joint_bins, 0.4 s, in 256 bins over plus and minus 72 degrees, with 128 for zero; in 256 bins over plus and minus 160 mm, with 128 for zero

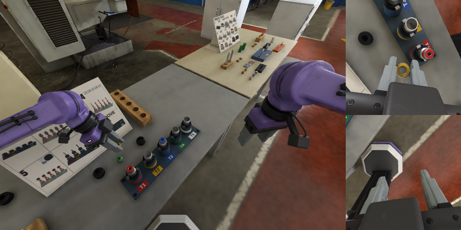R joints 154 68 50 131 -24 -113 82, 356 -248 1103, 1 0 -100, 19 -98 0, 59. L joints 98 80 90 131 -39 -92 -4, 373 196 1032, -3 -42 -91, -99 -12 8, 25. Torso joints 759. Base. Head 0 49. Camera 129 0 1472, 66 0 -75, 0 -100 0

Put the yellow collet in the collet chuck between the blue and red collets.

128 128 128 128 128 128 128 161 122 117 127 127 126 149 106 1 128 128 128 128 128 128
